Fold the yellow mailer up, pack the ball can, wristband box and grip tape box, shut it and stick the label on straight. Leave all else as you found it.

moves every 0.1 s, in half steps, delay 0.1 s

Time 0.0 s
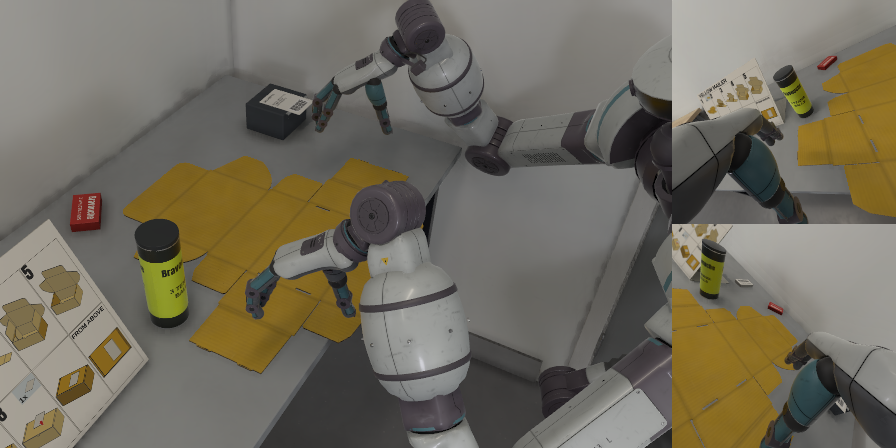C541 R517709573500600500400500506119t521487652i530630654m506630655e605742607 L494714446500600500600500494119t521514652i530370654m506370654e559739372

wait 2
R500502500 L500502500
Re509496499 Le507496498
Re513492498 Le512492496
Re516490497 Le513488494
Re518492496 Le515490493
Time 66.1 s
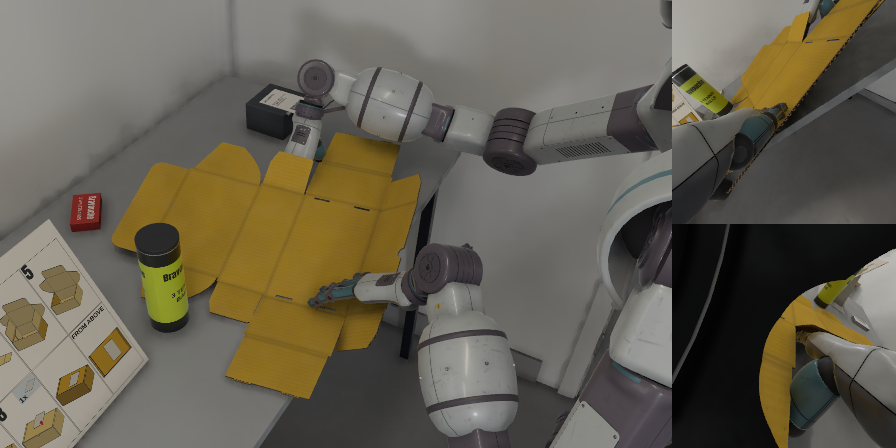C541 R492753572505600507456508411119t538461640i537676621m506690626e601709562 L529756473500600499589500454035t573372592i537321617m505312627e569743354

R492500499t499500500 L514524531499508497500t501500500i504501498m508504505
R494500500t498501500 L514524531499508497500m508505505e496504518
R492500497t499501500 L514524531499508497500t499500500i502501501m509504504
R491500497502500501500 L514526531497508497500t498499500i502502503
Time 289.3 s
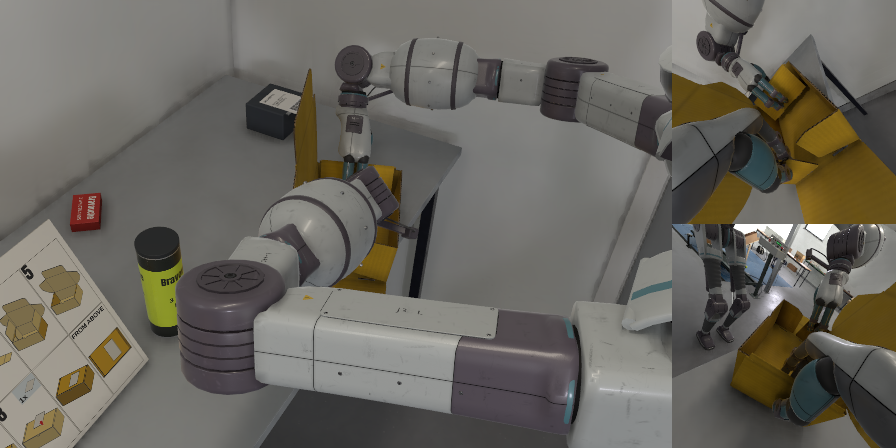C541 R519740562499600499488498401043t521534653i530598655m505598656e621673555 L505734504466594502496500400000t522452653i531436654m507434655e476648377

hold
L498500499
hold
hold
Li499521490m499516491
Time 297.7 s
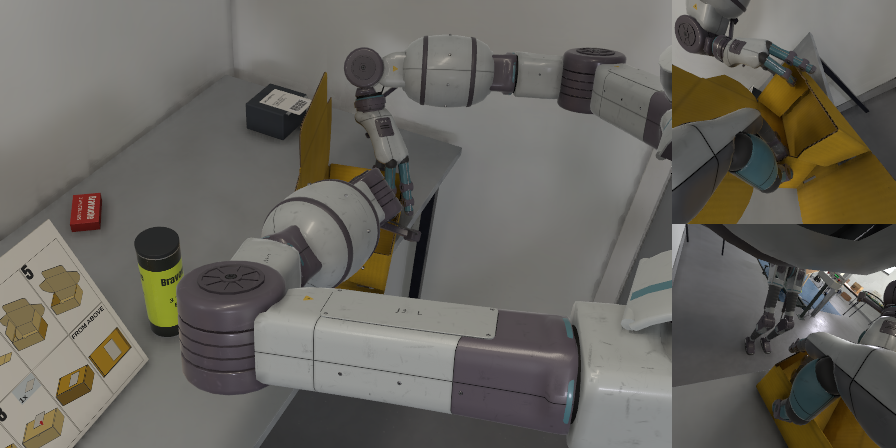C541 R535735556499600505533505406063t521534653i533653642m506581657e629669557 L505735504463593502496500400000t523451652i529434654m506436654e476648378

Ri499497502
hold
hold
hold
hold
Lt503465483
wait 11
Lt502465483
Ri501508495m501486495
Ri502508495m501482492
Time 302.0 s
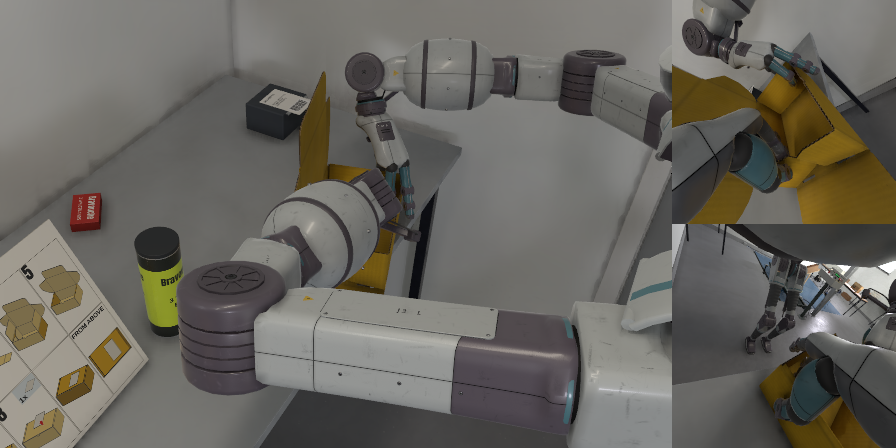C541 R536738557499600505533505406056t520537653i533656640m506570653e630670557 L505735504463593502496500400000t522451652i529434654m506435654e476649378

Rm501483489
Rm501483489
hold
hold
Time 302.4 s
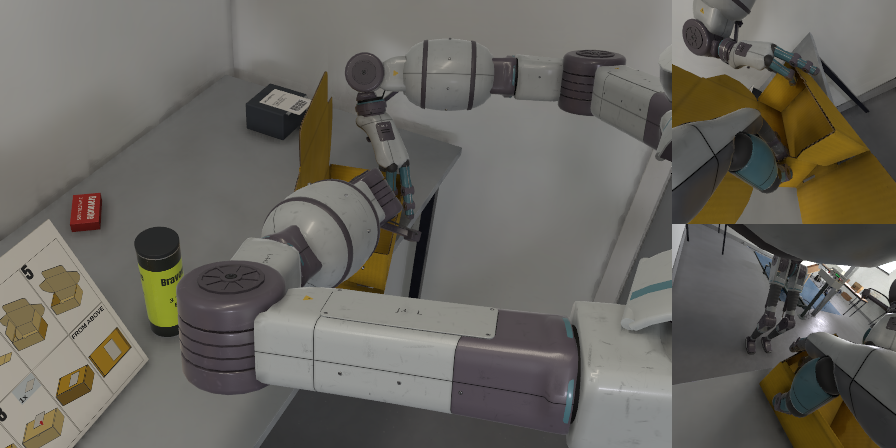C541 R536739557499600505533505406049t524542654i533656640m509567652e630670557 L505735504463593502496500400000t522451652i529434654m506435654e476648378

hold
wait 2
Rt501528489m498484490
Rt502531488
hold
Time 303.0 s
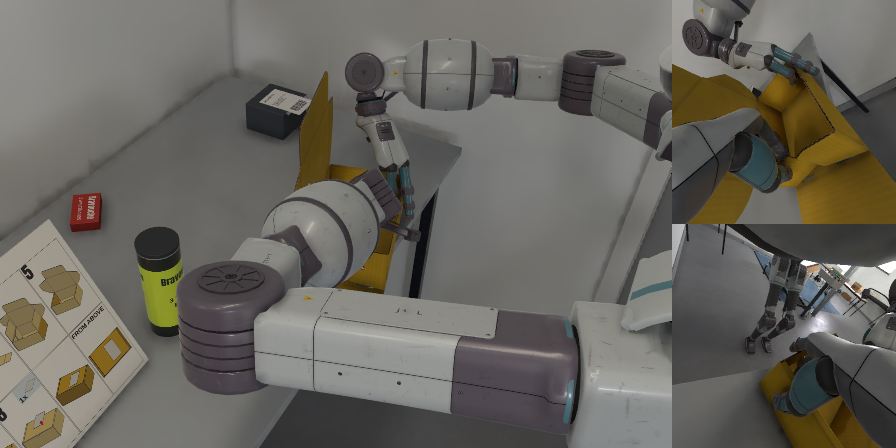C541 R536739557499600505533505406048t525543654i533656640m510567652e630670557 L505735504463593502496500400000t522451652i529434654m506435654e476648378

Rt499527490i500499502m495482489
Rt499525490i500497502 Lt501466484i499525488
R498500499500502500500t499522491i500495504 L500502500
R498500499i498493504m501485490
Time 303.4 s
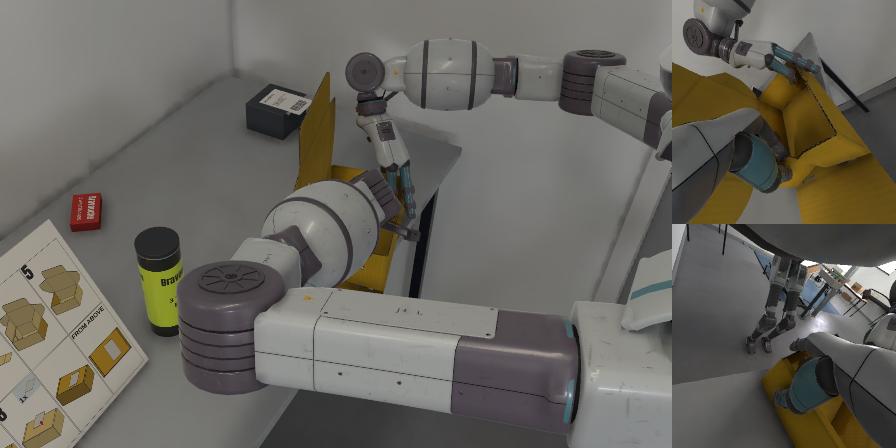C541 R536739557498600505534505406042t526549653i534658639m506566651e630670557 L505735504463593502496500400000t522451652i529434654m506435654e476648378

hold
Li498523488
Ri499506496
Ri498505497
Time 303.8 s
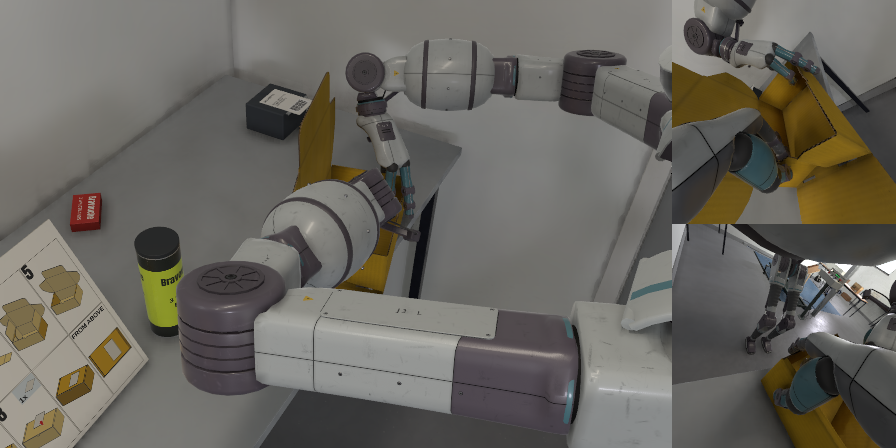C541 R536739557498600505534505406038t526550653i534652642m506565650e630670557 L505735504463593502497500400000t522452653i531435654m506435654e476648377

Ri497504498 Lt500465483i497521490
L500500500500500500500
hold
Ri499496503 Li498524488
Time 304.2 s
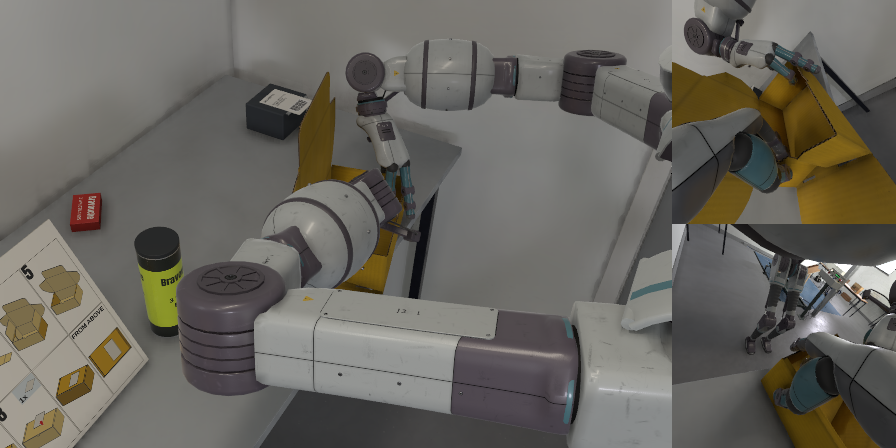C541 R536739557498600505534505406042t526550652i532659638m506566650e630670557 L505735504463593502497501400000t522451652i530434654m506435654e476649377

hold
Lt500470487i499521490m500508496
Lt500487495i498509496m500504498
Ri501498501 Lt500501500i500499500m501500500
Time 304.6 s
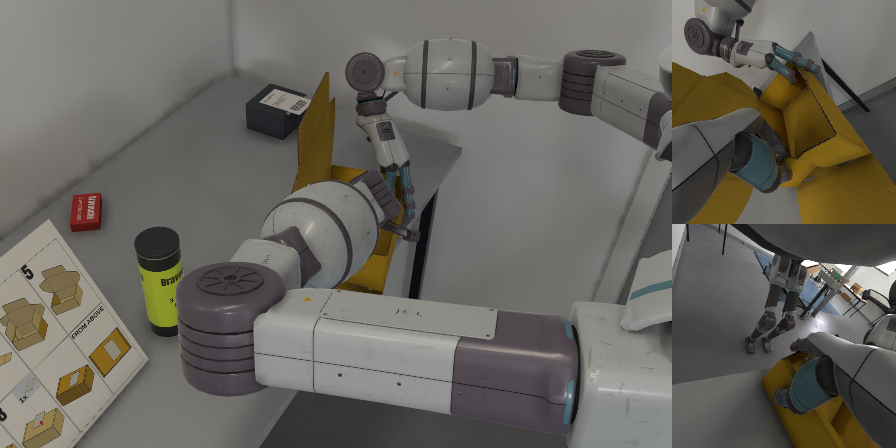C541 R536739557498600504534505406042t526550652i533658638m506565650e630670557 L505735504463593502497501400000t521452652i528434654m505435654e476649377

Ri502499500 Li502499500m501500500
Ri502501499 Li501499500m500499500
Ri500506496 Lt500500499i500499500m500499500
Ri497508494 Lt500501500i500498500m500498500
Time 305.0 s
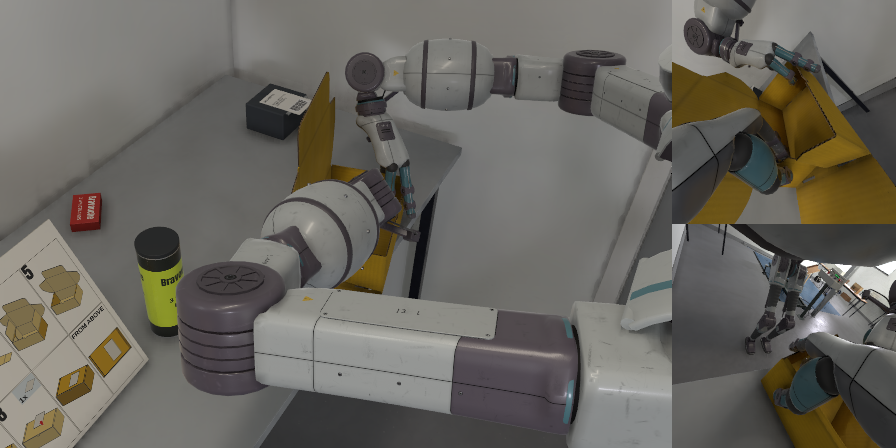C541 R536739557498600505533505406041t526550652i536658638m506566650e630670557 L505735504463593502497501400001t521454653i530432654m506433655e476649377

Ri495507494 Lt500505500i500493500m500492500
Ri499494505 Lt500510500i500490500m500489499
Lt500511500i500489500m500488499
Lt500511500i500489500m500489500
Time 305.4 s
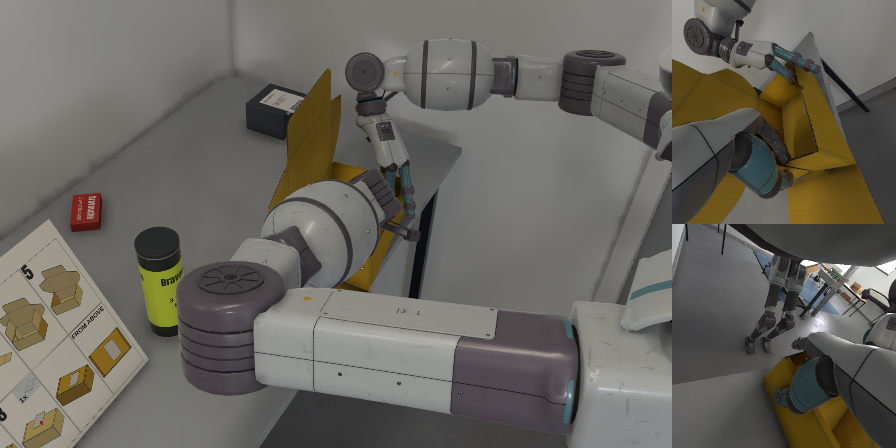C541 R536739557498600505533505406041t527551652i533661636m506565650e630670557 L505735504463593502497501400016t521461653i530425654m506424654e476649377

Rt498518492 Lt500511500i500489500m500489500
Rt496515494 Lt500511500i500489500m500489500
Rt494511495m501488492 Lt500512500i500488500m500489500
Lt500512500i500488500m500489500
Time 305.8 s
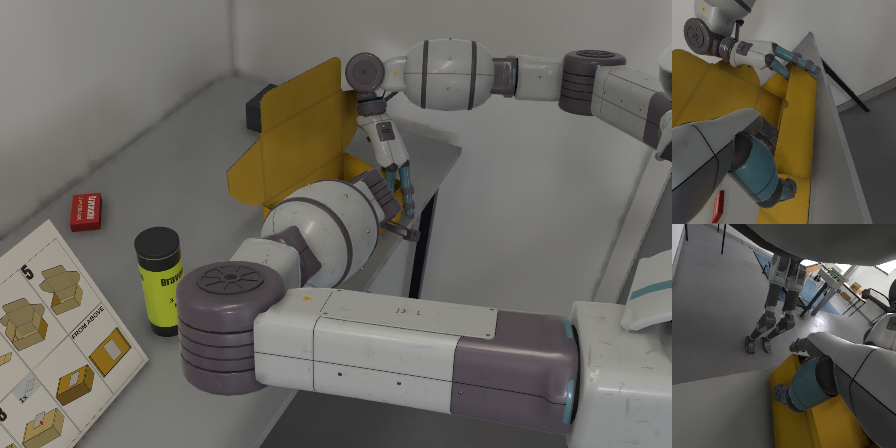C541 R536739557498600505533505406034t529556650i534657640m506564649e630670557 L505735504463593502497501400043t521474653i530411654m506411654e476649377

Lt500511500i500489500m500490500
Lt500506500i500494500
hold
hold
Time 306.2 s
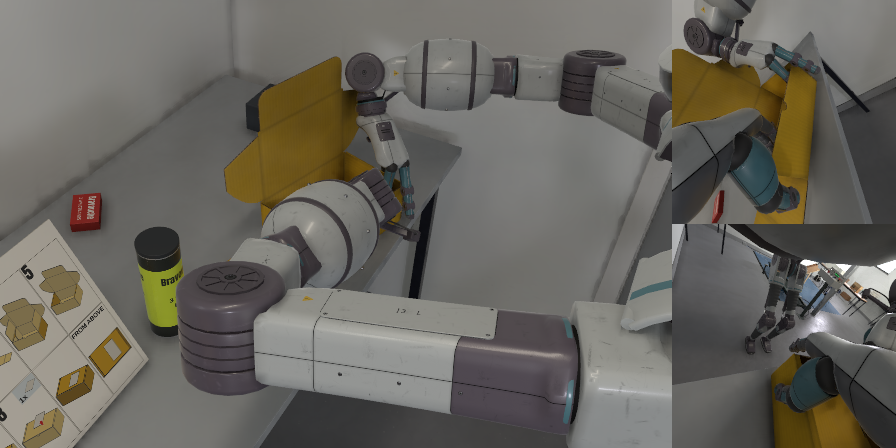C541 R536739557498600505533505406032t528557650i534657640m504563648e630670557 L505735504463593502497501400066t521486653i530399654m506399654e476649377

hold
L500498500
L511478500
L522452499501500498500
L528440506504500495500e497468501
L525444513507498492500
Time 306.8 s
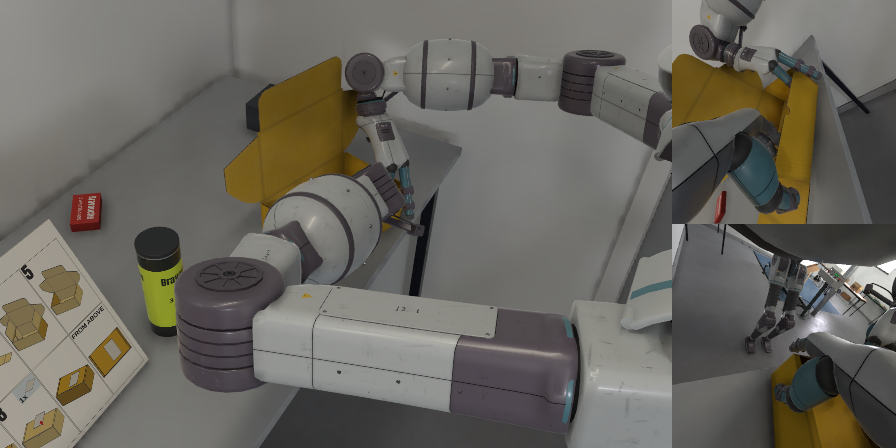C541 R536739557498600505533505406032t528557650i534657640m504563648e630670557 L507730504464593502497501400067t521486653i530399654m506399654e476646377

L522458527513496488500
L519476541519496483500
L516488549521496482500
L515492552524494481500e508546503
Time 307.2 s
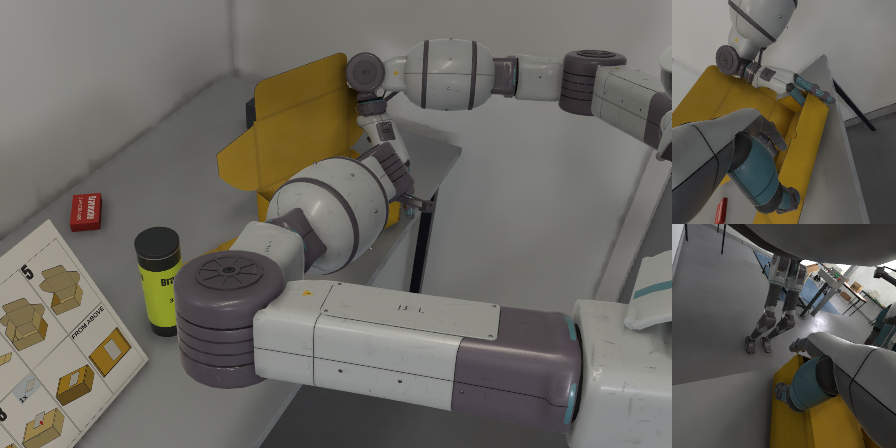C541 R536739557499600505533505406030t528559649i534657640m504562647e630670557 L512721510472595510499510401067t521486653i530399654m506399654e476646377

L513496552524494481500
L513498552524496481500
L512504553523496483500
L512502555523494483500
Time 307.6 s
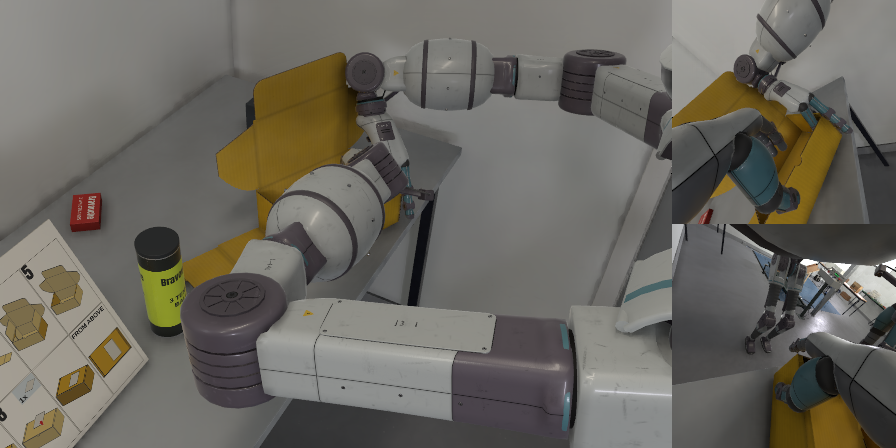C541 R536739557499600505533505406030t528559649i534657640m504562647e630670557 L516719521485596524506525403067t521486653i530399654m506399654e478657379

L512504553524494481500
L509508552524494481500e523572508
L509512552523496483500
L509512552523496483500
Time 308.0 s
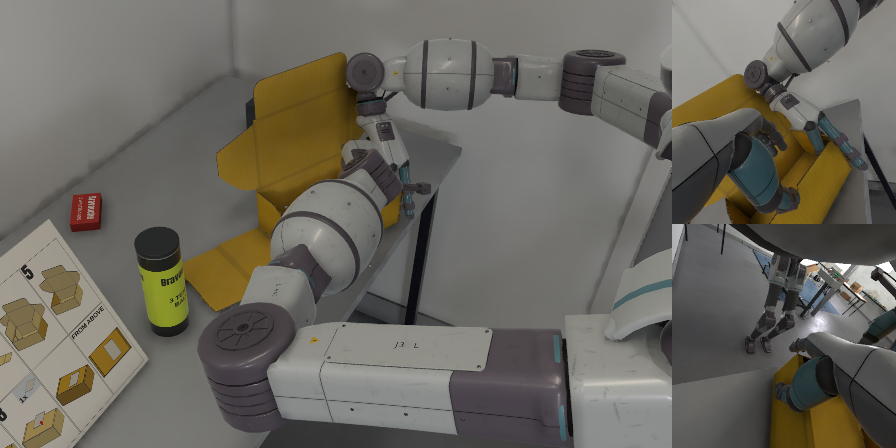C541 R536739557499600505533505406030t529559649i534657640m504562647e630670557 L519720533496592539515539409067t521486653i530399654m506399654e482671381

L507514551524494481500
L504524553524494481500t503495501
L504540559528494482500t506489501
L505554562530494483500t511486501
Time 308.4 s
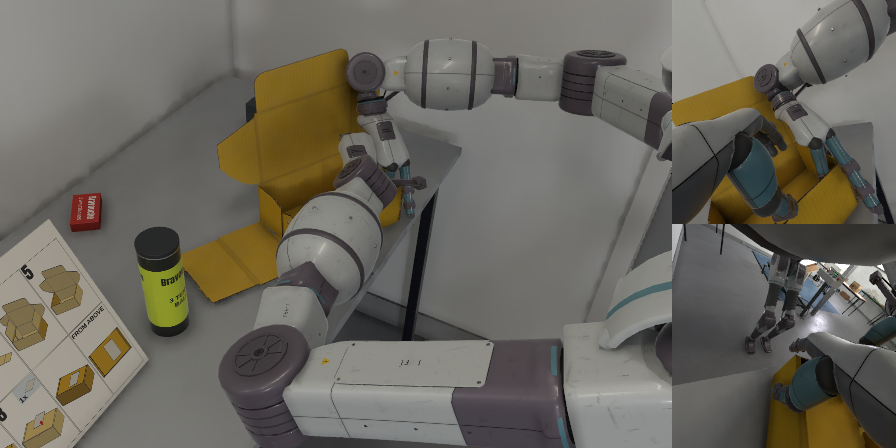C541 R537739558499600505532505405029t533556650i534657640m506554643e630670557 L520719543507586551524548416077t512496652i530399654m506399654e488683384

L501560551526494488500t509482501
Lt503480500
R495508507500498500500 L497508508498500499500t500482501i500497500m500496500
Lt495480501
